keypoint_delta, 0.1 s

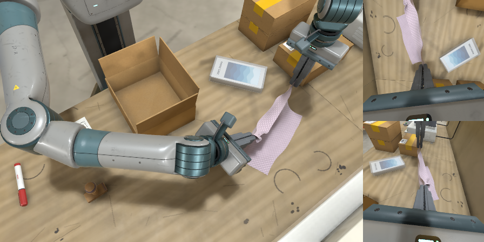R 175 683 323, 61 64 46, 60 0 -80, 2. L 325 649 490, 0 100 0, -73 0 68, 3. Camera 809, -1 88 48, 100 1 0

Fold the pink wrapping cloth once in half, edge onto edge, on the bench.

R493519510503499497498499504 L487518513496500502504500497
